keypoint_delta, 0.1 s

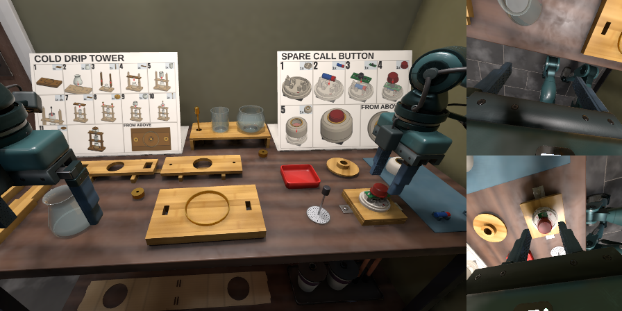R 308 281 336, 0 100 0, 4 0 -100, 50. L -254 234 201, 0 100 0, 100 0 4, 110. Base. Camera 366, 0 56 83, 100 0 0

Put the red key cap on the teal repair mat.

R500506499500500494500500506 L500500500 B500500500
